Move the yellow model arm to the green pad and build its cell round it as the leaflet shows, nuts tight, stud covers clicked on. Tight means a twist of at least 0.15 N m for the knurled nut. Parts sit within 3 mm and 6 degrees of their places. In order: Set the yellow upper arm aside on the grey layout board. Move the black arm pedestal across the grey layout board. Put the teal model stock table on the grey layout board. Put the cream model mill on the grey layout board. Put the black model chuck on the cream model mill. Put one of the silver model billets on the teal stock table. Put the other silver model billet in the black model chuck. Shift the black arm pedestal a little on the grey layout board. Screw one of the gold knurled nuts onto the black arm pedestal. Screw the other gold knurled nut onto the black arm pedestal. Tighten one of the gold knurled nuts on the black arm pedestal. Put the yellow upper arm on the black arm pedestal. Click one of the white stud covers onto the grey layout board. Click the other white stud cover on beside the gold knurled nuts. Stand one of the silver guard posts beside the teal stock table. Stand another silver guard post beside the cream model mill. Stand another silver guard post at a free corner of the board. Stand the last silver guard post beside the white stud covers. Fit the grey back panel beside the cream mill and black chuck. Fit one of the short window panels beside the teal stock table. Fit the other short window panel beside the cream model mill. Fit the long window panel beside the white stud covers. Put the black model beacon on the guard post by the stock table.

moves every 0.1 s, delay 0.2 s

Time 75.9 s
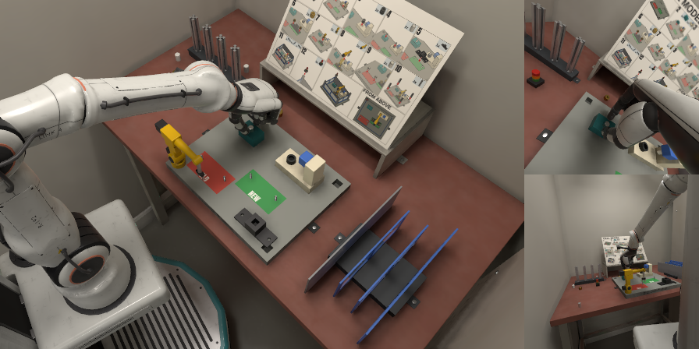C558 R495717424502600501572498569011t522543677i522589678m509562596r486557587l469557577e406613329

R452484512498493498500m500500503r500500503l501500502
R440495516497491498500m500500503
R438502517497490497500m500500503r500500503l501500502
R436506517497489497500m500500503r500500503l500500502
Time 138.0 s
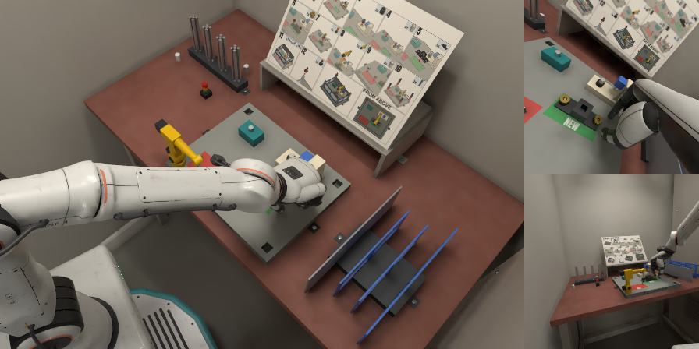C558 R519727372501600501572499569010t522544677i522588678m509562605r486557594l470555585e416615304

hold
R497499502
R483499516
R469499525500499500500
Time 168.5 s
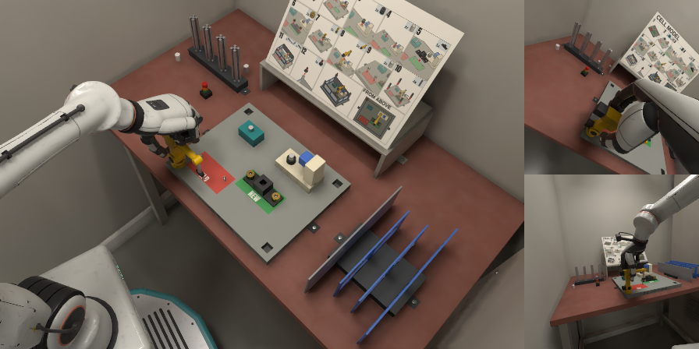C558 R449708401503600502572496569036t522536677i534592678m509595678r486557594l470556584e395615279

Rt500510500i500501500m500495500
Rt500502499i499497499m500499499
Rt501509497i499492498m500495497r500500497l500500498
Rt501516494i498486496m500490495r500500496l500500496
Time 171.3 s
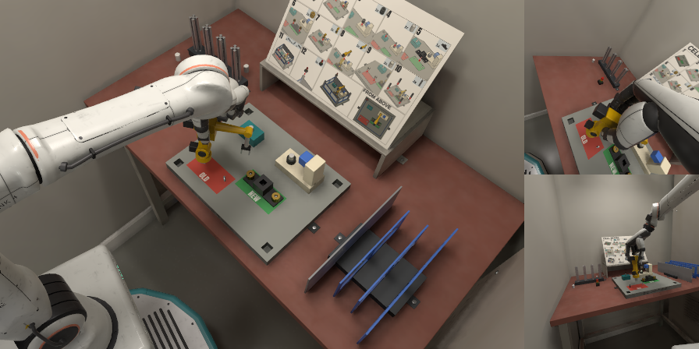C558 R475692398488599493505508600020t522544676i534585678m508586678r486560580l469560572e408614303

R534495496494470504500
R534496496493471504500
R533497496493473503500
R533499496493476502500
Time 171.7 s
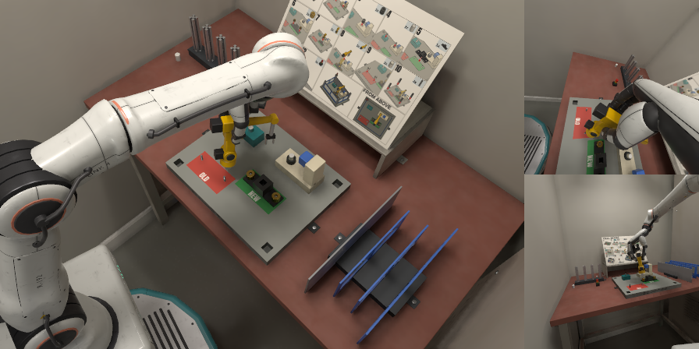C558 R490690396488597480461514591020t522544676i534585678m508586678r486560580l469560572e431622319

R530501496493479501500
R523508496494483501500
R512516498495490500500
R504513498496495500500
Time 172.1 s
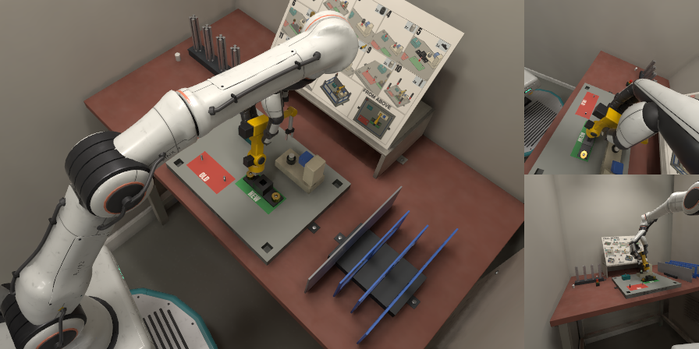C558 R503691394495595470434519573020t522544676i534585678m508586678r486560580l469560572e449636331

R500504499498498500500
hold
hold
hold
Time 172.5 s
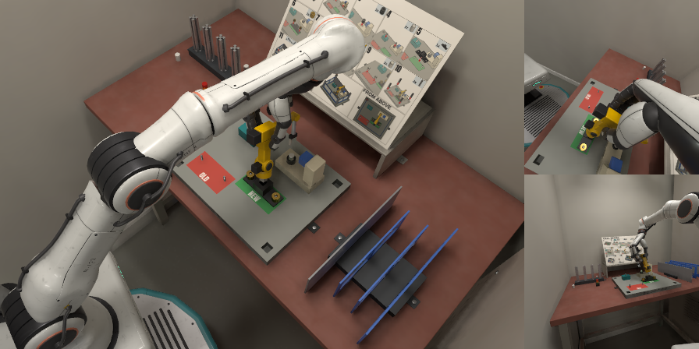C558 R504695393496594467431521569020t522544676i534585678m508586678r486560580l469560572e451638334

hold
R500499498
hold
R499499498
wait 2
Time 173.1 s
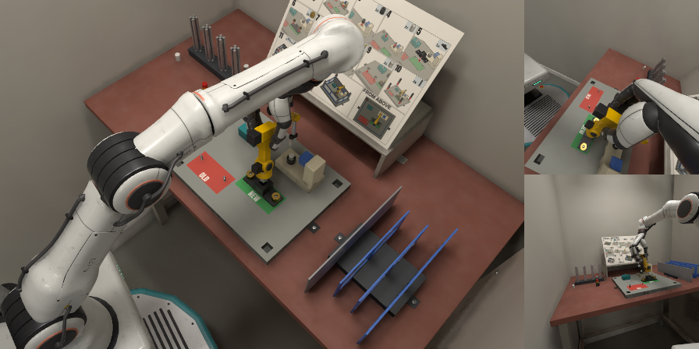C558 R504695393496594467431521569020t522544676i534585678m508586678r486560580l469560572e451638334

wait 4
R499500499
R498502499500501499500
R497503499
R497503499500501498500
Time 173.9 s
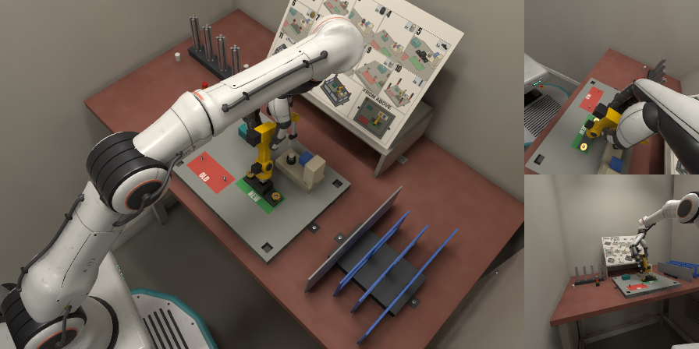C558 R504696393496594467432522570020t522544676i534585678m508586678r486560580l469560572e450638333

R498504499
R498504499
R499504499501500500500
R500504499
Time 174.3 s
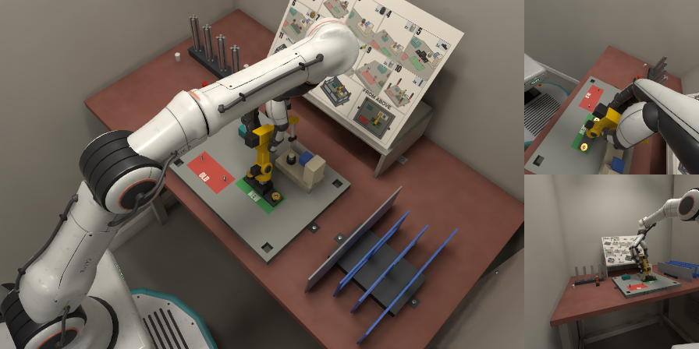C558 R504698393498594467433523570020t522544676i534585678m508586678r486560580l469560572e448636333

R500503498
R499498498
hold
hold
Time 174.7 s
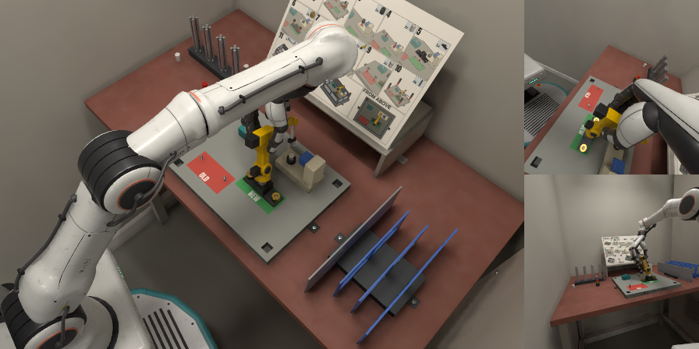C558 R503698393498595467433523570019t521545676i534584678m508585678r485560579l469560572e448636332

hold
R500499499
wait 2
R500498499
R500498500
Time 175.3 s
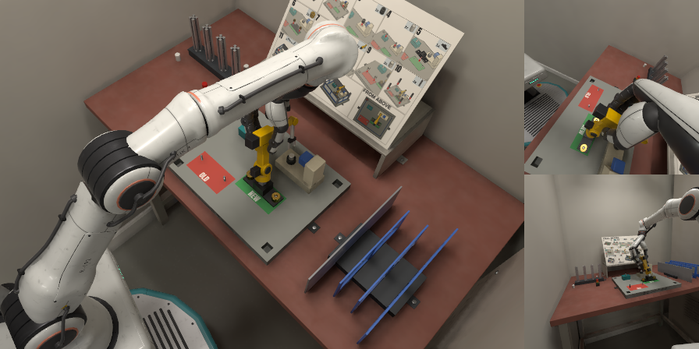C558 R504698393497595468433522570020t521544676i534585678m508586678r485560579l469560572e448636332

R500498501
R500498503r500501500
R500498505
R499498501503500500500m500491496
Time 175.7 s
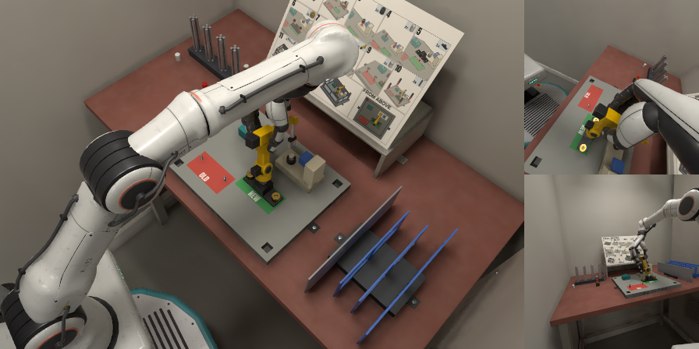C558 R504698395497595468433522570016t522547676i533583677m508584677r485561579l469560572e449637333

R499497492508500500500i498489496
R499495484513500500500
R499494480516500500500
R499496479517500500500
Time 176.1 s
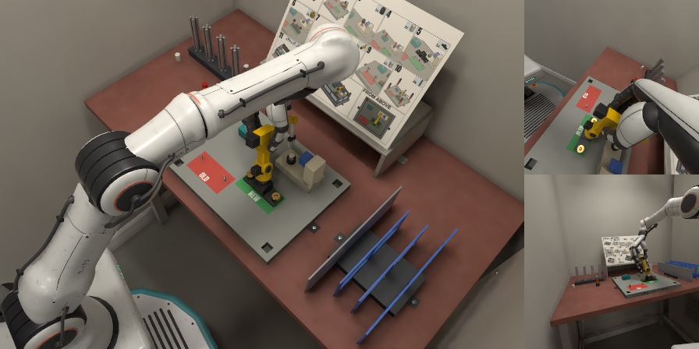C558 R504698392498598480432513572018t522545676i534584678m509585678r485561579l469560572e446632328

R499497479517500500500
R499499482513500500500
R499501487508500500500
R499501493504500500500
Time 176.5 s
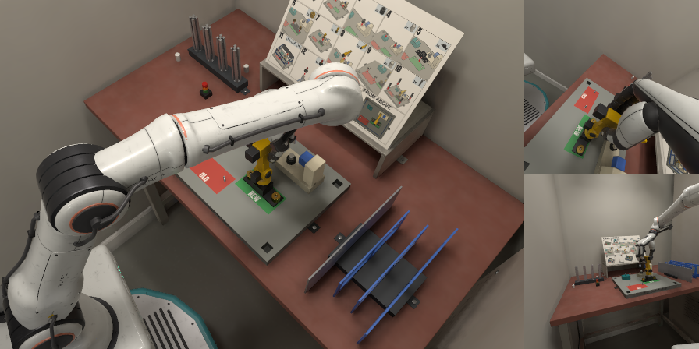C558 R504697386498600500432499574020t522544676i534585678m509586678r485561579l469560572e440625317

R499500496
hold
hold
hold
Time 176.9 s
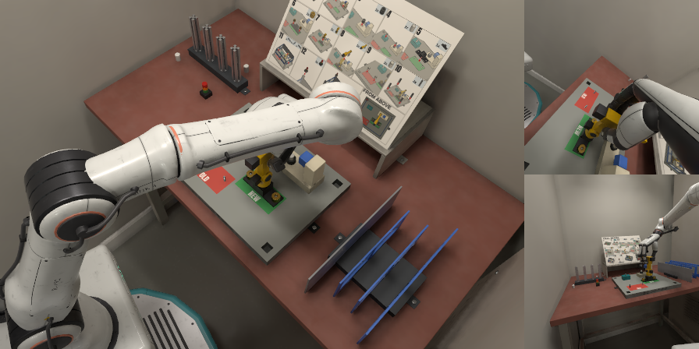C558 R504698384499600504432496573020t522544676i534585678m509586678r485561579l469560572e438624315

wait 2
R499500499
R499503499
R499505499500500501500
R499504499
R499504498
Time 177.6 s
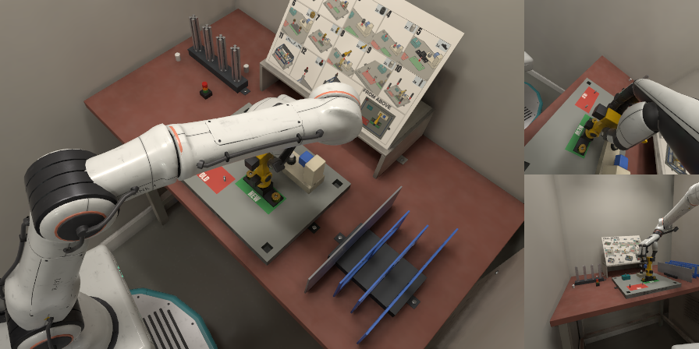C558 R503700384498600504432496573020t521544676i534585678m509586678r485561579l469560572e439624316

hold
hold
hold
Rt501512497i499493498m500494498
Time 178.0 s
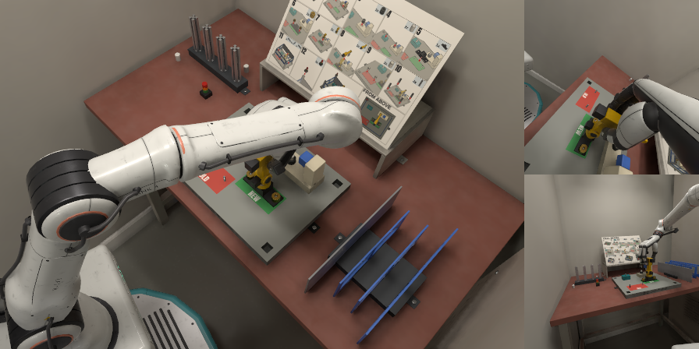C558 R504700384498600504432496574022t521542677i534585678m509586678r485561579l469560572e439624316

Rt500501500i500499500m500499500
Rt500499500i500501500m500501500
Rt500499500i500502500m500502500
Rt500499500i500502500m500502500
R499500499t500498500i500503500m500503500
R499498499t500492500i500509500m500509500r500499502l500499502
R499494499t500487500i500514500m500514500r500500506l501497507
R499483499t500484500i500518500m500517500r500498506l500498505
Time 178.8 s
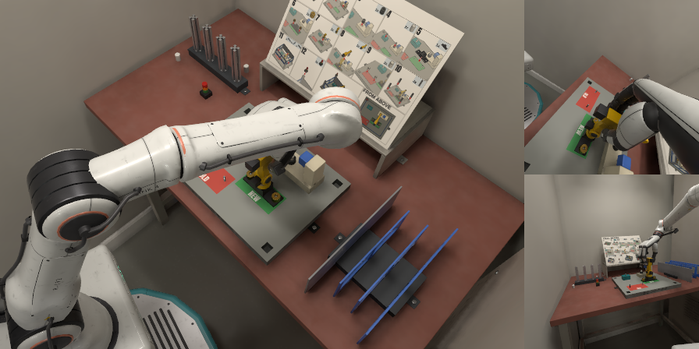C558 R503701384498600504432496573027t521540677i534588678m509589678r485561579l469560572e439624316

R499471499t500485500i500517500m500516500r500497510l501498507
R500465499t500492500l501499506
R500469499r500498506
R500482500r500500503
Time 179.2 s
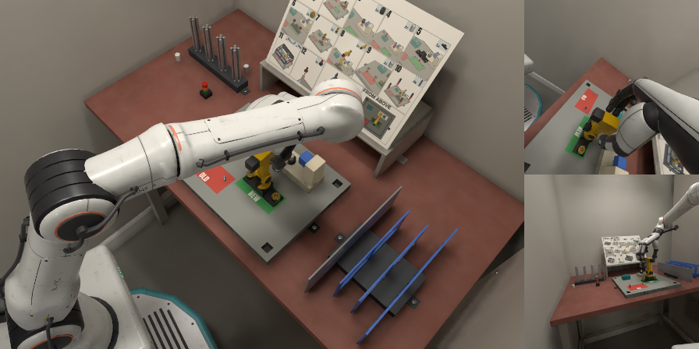C558 R503692384498600504432496573066t521522677i534609678m509609678r486558589l469556580e438624315

Rr500500502l500500502
hold
hold
hold
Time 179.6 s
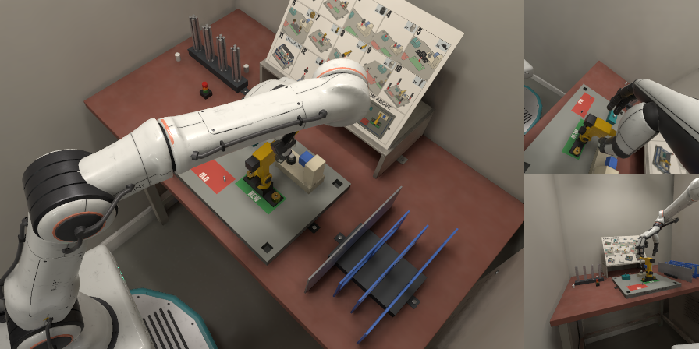C558 R503686384498600504432496573070t521521677i534612678m509612678r486557593l470556585e438624315

Rt501496501i499506501m499494497
Rt500485502i495518502m498471482
Rt500474501i493524501m499453454
Rt500470498i492528498m500460441
Rt500478496i492519496m502479453
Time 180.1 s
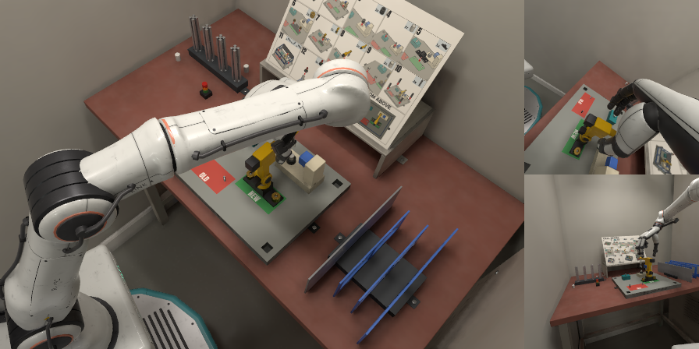C558 R503686384498600504432496573078t521506679i529629680m507581658r486557594l469556585e438624315

Rm501496473
Rt500496499m501500488
hold
Rm500500498
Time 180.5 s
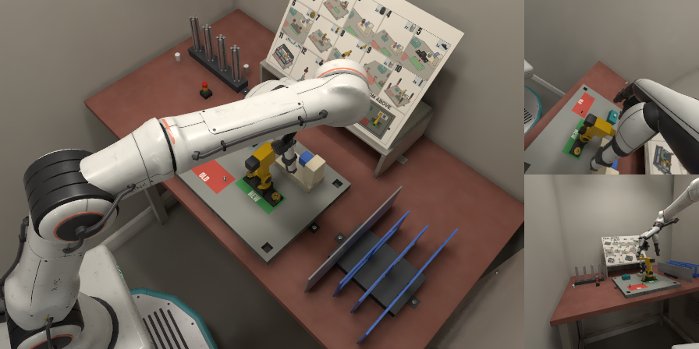C558 R503686384498600504432496573099t521485675i522648676m509562607r486557594l469556585e438624315

hold
hold
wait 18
R500490505500507499500t500510502i500488502
R501483512501515498500t500516502i500482502
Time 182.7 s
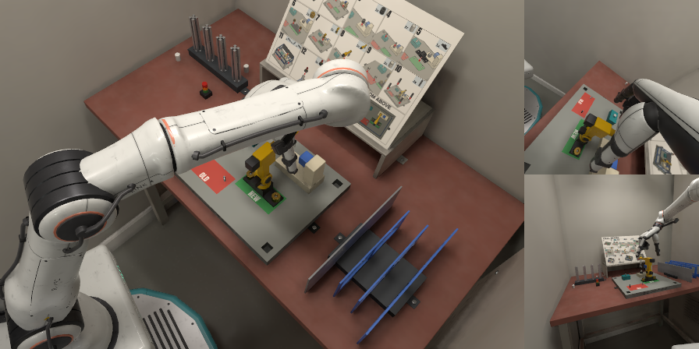C558 R504686384498600504433496574099t521484675i522648676m509562605r486557594l469556585e438624315

R502485521501522497500t500515501i500484501
R504495528502528496500t500510500i500488500
R504504532502532495500t500509499i500489500
R503511529502532494500t500511500i500488500
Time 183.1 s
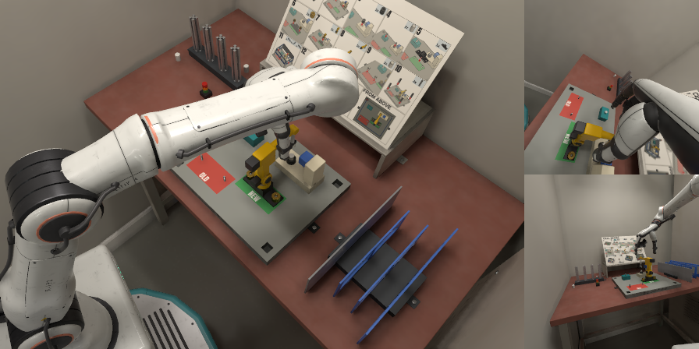C558 R505682393501600504458497591073t521501677i522629678m509562605r486557594l469556585e432621314

R503516526502532494500t500511500i500488500
R503519524502532494500t500511500i500488500
R503520522501529494500t500510500i500488500
R501526521501525494500t503511500i500488500
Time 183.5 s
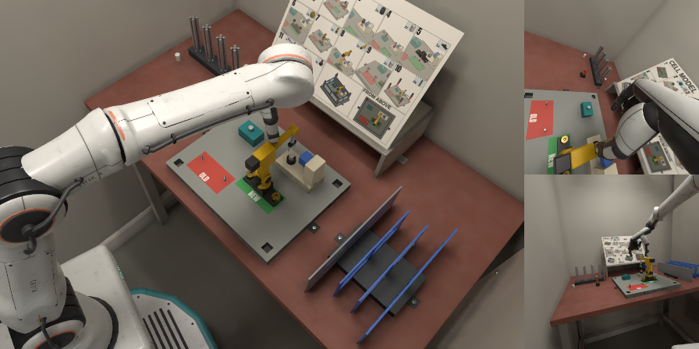C558 R508687405508600500505499600055t519512677i522613678m509562605r486557594l469556585e422617312

R501532521502522495500t507513501i500488500
R502531520503518496500t505510500i500488500
R501511512504511496500t501509500i500488500
R499504504503504497500t500511500i500494500
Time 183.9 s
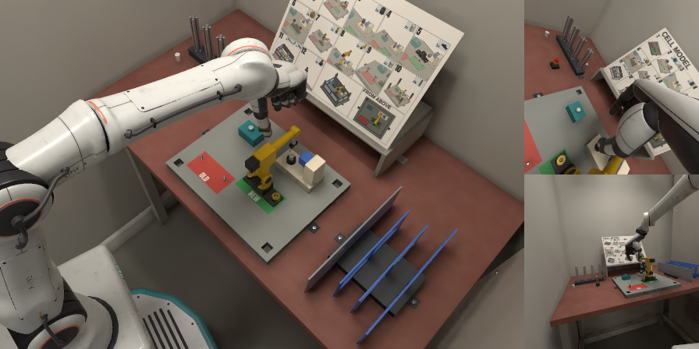C558 R509698413512599495538500593037t521522677i522599678m509562605r486557594l469556585e419617314

Rt500511500i500495500
R500499499t500511500
Rt500507500
Rt500505499i500493498m500500499r500500499l501500499
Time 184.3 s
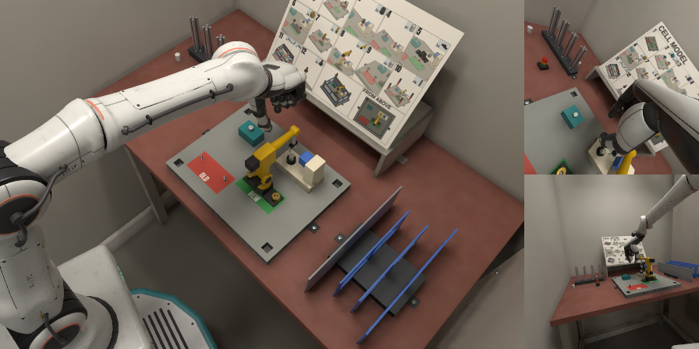C558 R509699415514599496541497591021t522534677i522591678m509562605r486557594l469556585e418617314

Rt499502500i499500500m500500501r500499500l501500500
Ri500499500m500500501 B500504500
Rt500509498i501493498m500500498r500500498l500500498 B500515500
Rt500502500i500501500m500501500r500501500l500499500 B501530500
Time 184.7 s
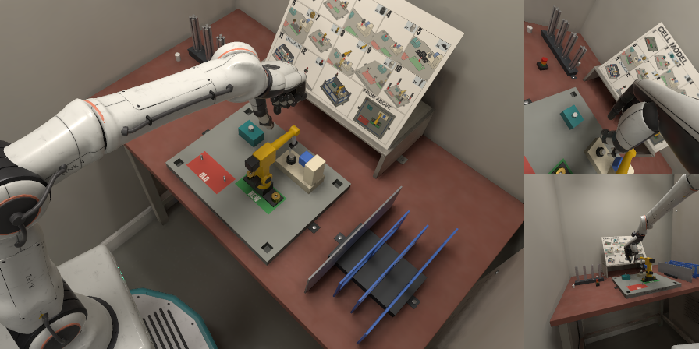C558 R509699415514599497541497591015t521539677i522589678m509562606r486557594l470556585e418617314

Rt500502500 B501543500
Rm500500501l500500501 B501552501
Rr500500501 B501558501
Rm500499500 B502561501
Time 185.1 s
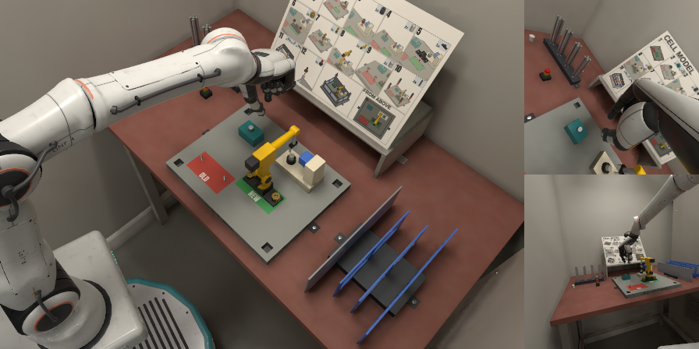C558 R499699432514599497541497591012t521542676i522589678m509562605r486557593l470555584e409617328

B502557500
B501550500
B501541500
B501529501
